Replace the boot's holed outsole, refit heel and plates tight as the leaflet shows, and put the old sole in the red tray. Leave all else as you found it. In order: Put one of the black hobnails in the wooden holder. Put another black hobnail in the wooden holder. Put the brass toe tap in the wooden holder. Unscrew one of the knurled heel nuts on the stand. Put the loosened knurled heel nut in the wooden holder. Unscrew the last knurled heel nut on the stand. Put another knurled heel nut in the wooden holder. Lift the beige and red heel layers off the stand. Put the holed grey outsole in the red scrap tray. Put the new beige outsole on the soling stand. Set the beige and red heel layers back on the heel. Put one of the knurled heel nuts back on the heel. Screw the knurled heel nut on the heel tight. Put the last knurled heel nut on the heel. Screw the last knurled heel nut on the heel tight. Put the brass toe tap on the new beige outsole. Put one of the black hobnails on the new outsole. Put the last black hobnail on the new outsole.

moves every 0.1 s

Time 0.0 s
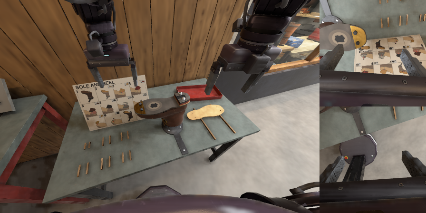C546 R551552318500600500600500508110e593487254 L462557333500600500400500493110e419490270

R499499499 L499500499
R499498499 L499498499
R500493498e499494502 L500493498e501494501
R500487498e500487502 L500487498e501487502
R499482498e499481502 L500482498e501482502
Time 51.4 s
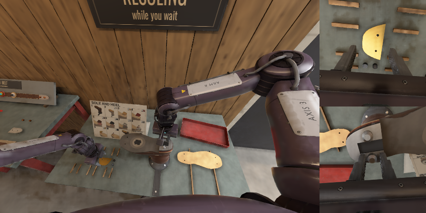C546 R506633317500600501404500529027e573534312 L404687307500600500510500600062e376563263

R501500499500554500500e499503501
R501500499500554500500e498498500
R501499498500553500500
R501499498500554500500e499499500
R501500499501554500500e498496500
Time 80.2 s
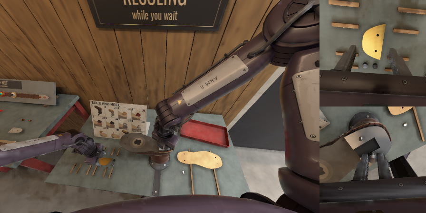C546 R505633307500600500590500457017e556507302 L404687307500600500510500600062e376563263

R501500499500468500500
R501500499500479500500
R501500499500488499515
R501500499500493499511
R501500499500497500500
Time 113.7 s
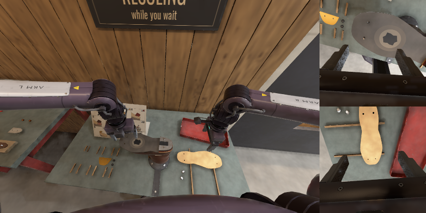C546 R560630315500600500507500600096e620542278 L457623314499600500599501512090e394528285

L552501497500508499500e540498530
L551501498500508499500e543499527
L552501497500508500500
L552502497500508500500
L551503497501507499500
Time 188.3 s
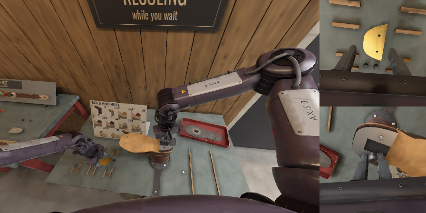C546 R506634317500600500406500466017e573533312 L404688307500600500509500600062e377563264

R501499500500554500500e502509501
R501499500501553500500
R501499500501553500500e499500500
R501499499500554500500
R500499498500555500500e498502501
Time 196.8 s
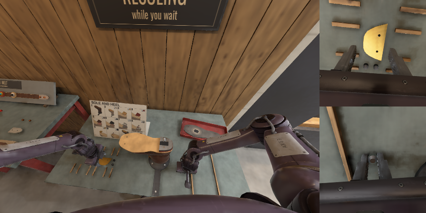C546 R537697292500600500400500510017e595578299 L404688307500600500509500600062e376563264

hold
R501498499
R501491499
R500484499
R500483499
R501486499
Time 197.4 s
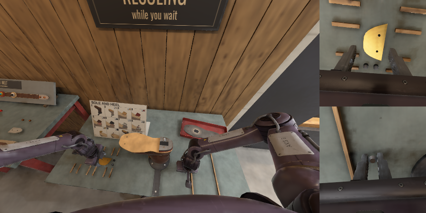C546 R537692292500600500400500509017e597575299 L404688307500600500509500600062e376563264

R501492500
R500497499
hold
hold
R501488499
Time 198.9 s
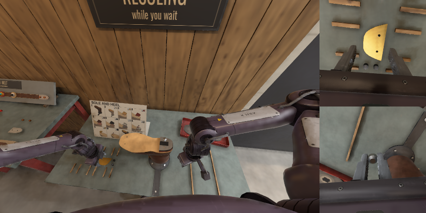C546 R534649293500600500407500462017e602551300 L404688307500600500509500600062e376563264

R493472502500457500500e493480504
R492472503499457500500e494480503
R492472503499457500500e490470503
R491475504500457500500e488469503
R489478504500457500500e488477503
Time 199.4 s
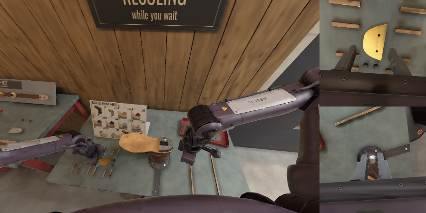C546 R529633296500600500474500404017e597537302 L404688307500600500509500600062e376563264

R487482505500457500500e487484504
R485485507500457500500
R483489507500457500500
R482493508500457500500
R480497509500457500500
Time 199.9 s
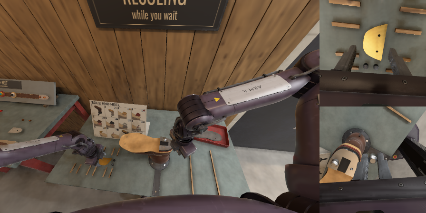C546 R520625300500600500554500416017e588530305 L404688307500600500509500600062e376563264

R478499509500457500500e476493509
R477501510500457501500e474492507
R478502510500457501500
R482502508500461500500
R485504506500468500500
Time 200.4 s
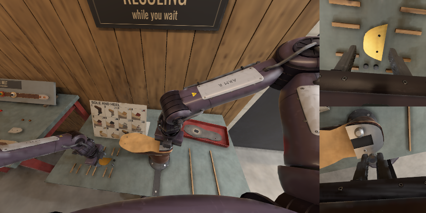C546 R508626305500600500598500481017e575526309 L404688307500600500509500600062e376563263

R491508504500476500500
R496511501500484500500
R500507500500492501500
R501502500
hold
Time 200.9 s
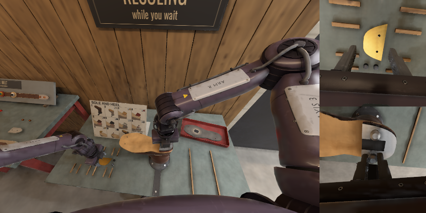C546 R505630307500600500600500508017e571527310 L404688307500600500509500600062e376563263

hold
hold
R501501498
R501504498501500500500
R501505498
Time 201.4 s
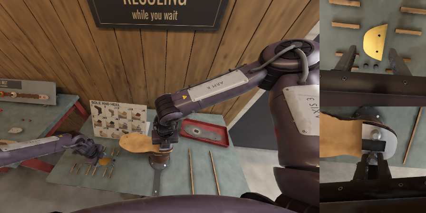C546 R505631307500600500600500508017e570527311 L404688307500600500509500600062e376563263

R501505499
R502503499500500500500
R502503499
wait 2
R502502500
R502502501
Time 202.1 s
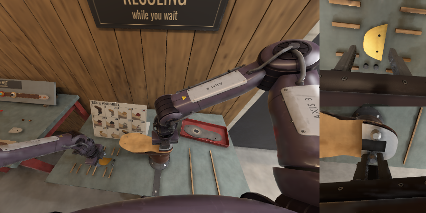C546 R505632307500600500600500508017e570528311 L404688307500600500509500600062e376563264

hold
R500500499
hold
hold
R499499498
hold
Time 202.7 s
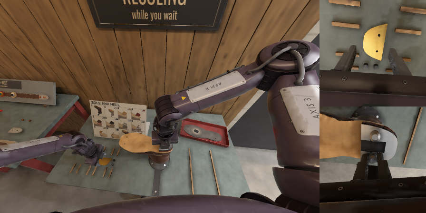C546 R505632307500600500600500507017e570528311 L404688307500600500509500600062e376563263

R500499497
hold
R501499497
hold
R502499497
R502499498
hold
R502499499
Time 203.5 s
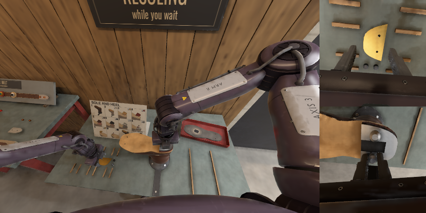C546 R505632307500600501600500508017e570528311 L404688306500600500509500600062e376563263

hold
R501499500
R501499499
hold
R500499498
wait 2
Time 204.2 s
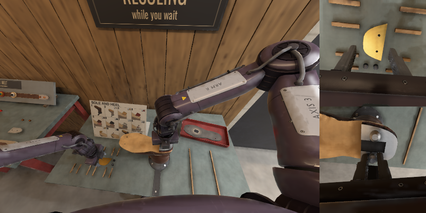C546 R505632307500600500600500508017e570528311 L404688307500600500509500600062e376563263

R501499498500515500500
R501499498500531500500
R501499498500542500500
R500499498500550500500
R500500498500553501500e503510502
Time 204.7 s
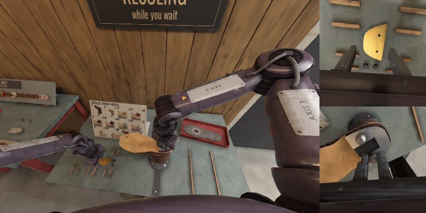C546 R505632307500600500586500449017e571532312 L404688306500600500509500600062e376563263

R500500498500554501500
R500499498500554500500e500503501
R500499499500554501500e499497499
R500499499500554501500
R500499499500554500500e499501500
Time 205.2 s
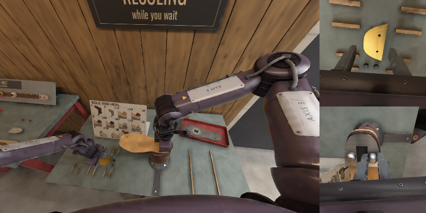C546 R505632307500600500489500401017e572534312 L404688306500600500509500600062e376563263

R500500499500554500500e498498500
R500500499501554501500
R500499499501554501500e500501500
R500499499500554500500e498496500
R500499499500554500500
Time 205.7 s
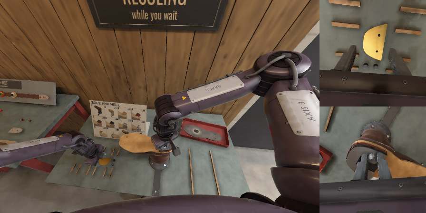C546 R505632307500600500409500459017e572534312 L404688307500600500509500600062e376563263

R500499499501554500500e500502501
R500499499501554500500e498497500
R500500499501554500500
R501499499500554500500e500500500
R501499499500554501500e499496499
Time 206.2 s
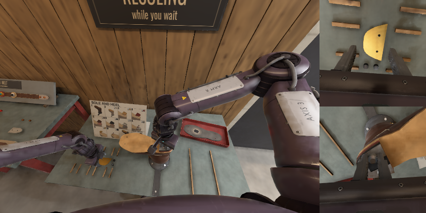C546 R505633307500600500418500557017e572535312 L404688307500600500509500600062e376563263

R501499499500554500500
R501499499500554500500e500501500
R501499499501554501500e498496499
R501500499501554500500
R501500499500554500500e500502501
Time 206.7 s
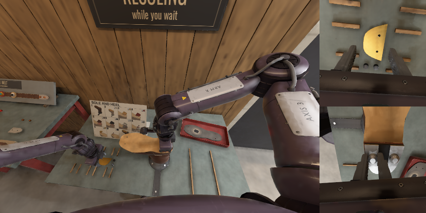C546 R505633307500600500508500600017e572535312 L404688307500600500509500600062e376563263

R501500499500552501500e499496499
R501500499500546501500
R501500499500537500500
R501499499500524500500
R501500498500513500515
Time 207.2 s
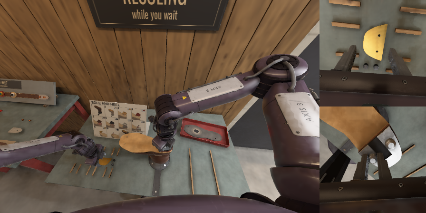C546 R505632307500600500568500573017e572536312 L404688306500600500509500600062e376563263

R501500498500507500511
hold
R501499498500487500500e499496500
R501499499500469500500
R501499499500456500500e496490499
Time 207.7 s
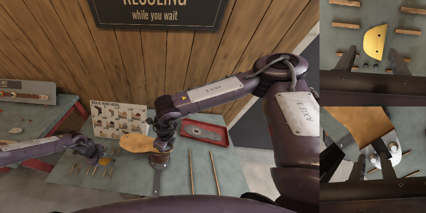C546 R505633307500600500547500588028e572535313 L404688307500600500509500600062e376563263

R501500499500449500500
R501499499500447500500e496488498
R501499499500446500500
R501499499500446500500e495489498
R501500499500446500500
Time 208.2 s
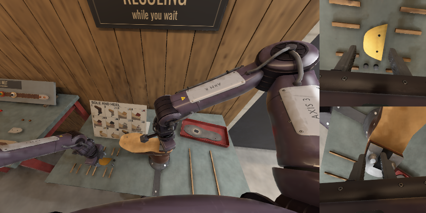C546 R505632307500600500449500586028e570529311 L404688307500600500509500600062e376563263

R502500500500446500500e495487497
R502499499500446500500
R501499499500446500500
R501499499500446500500e493488496
R501499499500447500500
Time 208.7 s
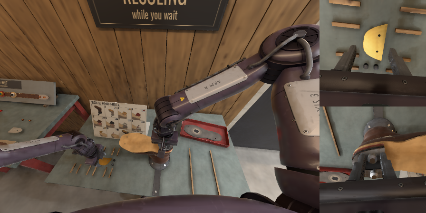C546 R505632307501600501400501499028e566522309 L404688307500600500509500600062e376563263

R501499499500446500500e493487496
R501499499500446500500
R501500499500446500500e492487495
R501500499499446500500
R501499499499446500500
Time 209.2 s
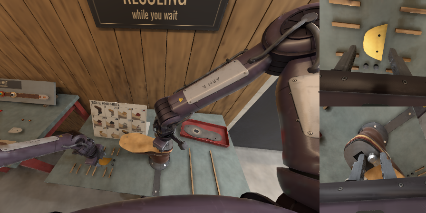C546 R505632307501600500450500414028e562515307 L404688307500600500509500600062e376563263

R501499499500447501500e491487494
R502499499500447501500
R502499499500446500500
R501499499500446500500
R500499499500446500500e494496497
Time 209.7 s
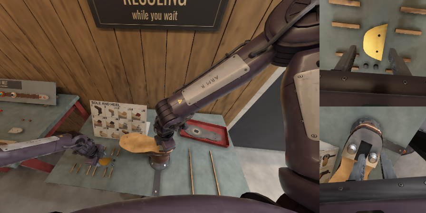C546 R505632307500600500549500413028e557508303 L404688307500600500509500600062e377563264

R501500499500446500500
R501500499500446500500e500502501
R501499499500448500500
R502499499500453500500
R502499499500461500473
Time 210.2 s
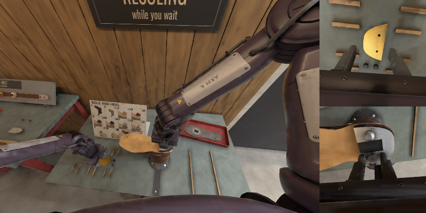C546 R505632307500600500600500490028e555506301 L404688307500600500509500600062e376563263

R501499499500475500500
R500500499500488500500
R501500499500496500500
hold
hold
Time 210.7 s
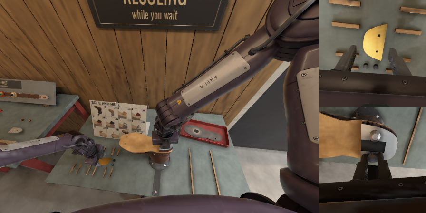C546 R505632307500600500600500508017e554505300 L404688307500600500509500600062e376563263

hold
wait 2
R501499499500515500500
R501499499500531500500
R501499499500542500500
R501499499500550500500
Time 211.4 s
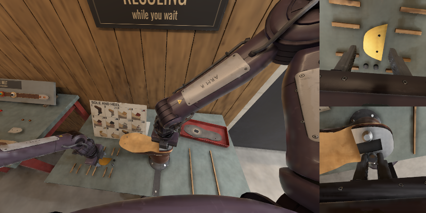C546 R505632307500600500594500467017e557508302 L404688307500600500509500600062e376563263

R501499499501553500500
R500499499501553500500
R500499499500554501500e508511506
R500499499500554501500
R500499499501554500500
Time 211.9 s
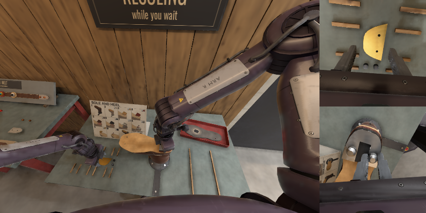C546 R505632307500600500520500402017e562514306 L404688307500600500509500600062e376563263

R500499499501554500500
R500499499501554501500
R500499499501553501500e508513505
R500499499501554501500
R500499499500554501500e506510503
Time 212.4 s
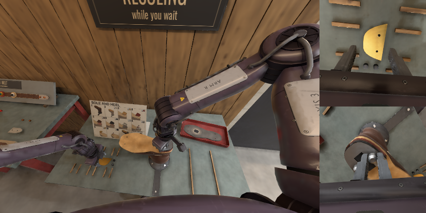C546 R505632307500600500426500433017e567522309 L404688307500600500509500600062e376563263

R500499499500554500500
R500499499500554500500
R500499499501553501500
R500499499501553500500e505511503
R500499499500554500500
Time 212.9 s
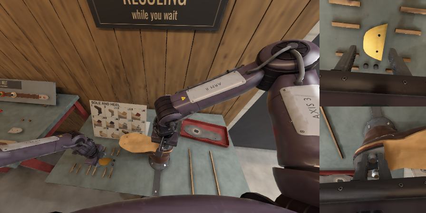C546 R505632307500600500404500529017e569528311 L404688307500600500509500600062e376563263

R500499499500554501500
R500499499500554501500e504510502
R500499499500554500500
R500499499500554500500
R500499499501554501500e500501500
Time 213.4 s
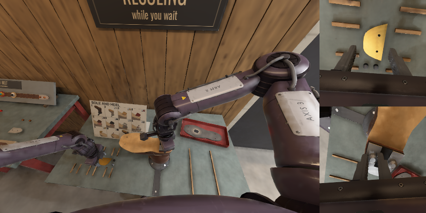C546 R505633307501600500477500597017e572535313 L404688307500600500509500600062e376563263

R500499499501554501500e499496499
R500499499500552500500
R500499499500545500500e502505501
R500499499500536501500e498494499
R500499499501524501500
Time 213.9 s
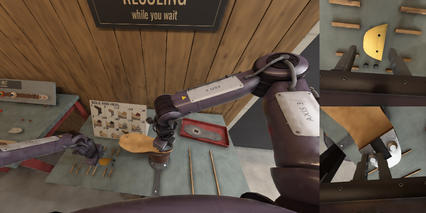C546 R505633307500600500562500578017e571534312 L404688307500600500509500600062e376563263

R500499499501514501515
R500499499500508500510
R500499499500502500500
R500499499500486501500e500495499
R500499499500468501500
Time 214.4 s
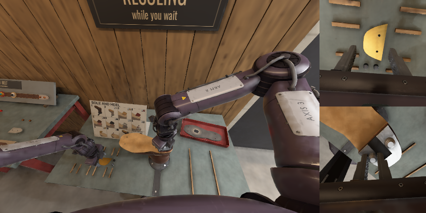C546 R505633307500600500567500574017e571534312 L404688307500600500509500600062e376563264

R500499499500455500500
R501499499500449500500e495487497
R502500498500447500500
R502499498500446500500
R502499499500446500500e494487497
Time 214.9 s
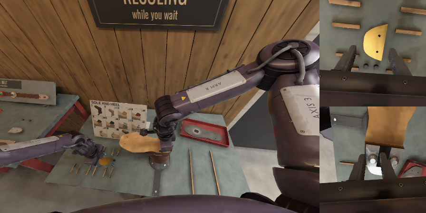C546 R505632307500600500478500598027e570527311 L404688306500600500509500600062e376563263

R502500499500446500500
R501500499500446500500
R501499499500446500500e493489497
R501499499500446500500
R501499499500447500500e492487496
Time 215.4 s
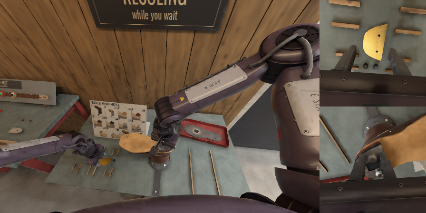C546 R505632307500600500405500530027e566521309 L404688307500600500509500600062e377563263

R501500499500446500500
R501500499500446500500
R501499499500447500500e492488494
R502499499500446500500
R502499498500446500500e490487494
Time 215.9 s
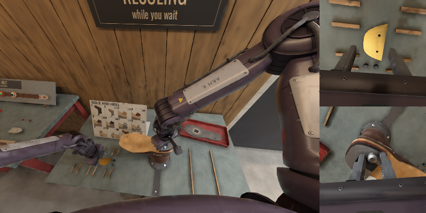C546 R505632307501600500426501433027e561513306 L404688306500600500509500600062e376563263

R501499499500446500500
R501500499499446500500
R501500499499447500500e489489492
R501499499500447500500e495495496
R501499499500446500500
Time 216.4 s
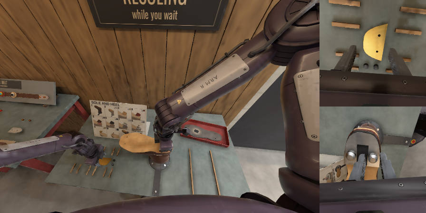C546 R505632307501600500519500402027e557508303 L404688307500600500509500600062e377563263

R501499499500446501500e501502502
R501500499500446500500
R502500499500446500500e500503502
R501499500500448500500
R501499499500453500500
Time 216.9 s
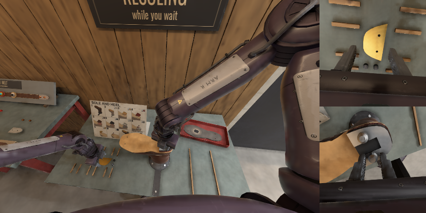C546 R505633307500600500594500466027e556507302 L404688307500600500509500600062e377563264

R501499499500461500473
R501500498500475500500
R501500499500488500500
hold
R502499500500499500500
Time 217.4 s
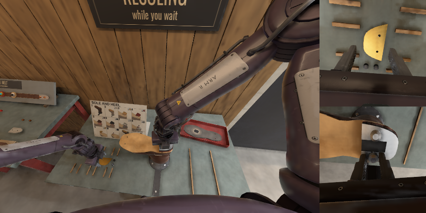C546 R505633307500600500600500507017e554505301 L404688307500600500509500600062e377563264

hold
hold
hold
hold
R501499499500515500500
R500499499500531500500
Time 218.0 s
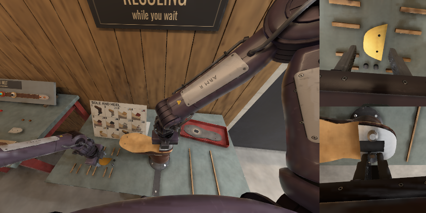C546 R505633307500600500600500492017e554506301 L404688307500600500509500600062e377563264

R500499499500542500500
R500499499500550500500
R500499499501553500500
R500499499501554500500
R501499499500554501500e510512506
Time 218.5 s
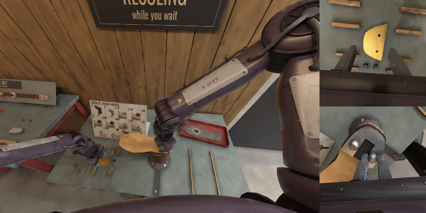C546 R505633307501600500549500413017e560513306 L404688307500600500509500600062e376563263

R501499499500554501500
R500499499501554500500
R500499499501554500500
R500499499501553501500
R500499499501553501500e507511504
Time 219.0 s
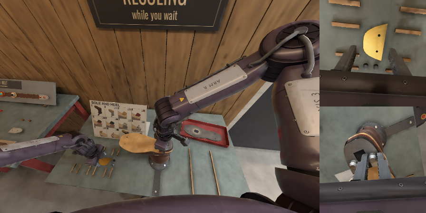C546 R505633307500600500450500413017e565520309 L404688306500600500509500600062e376563263

R500499499501554501500
R500499499500554500500
R500499499500553500500e505513504
R500499499501554501500
R500499499501554501500e505510502
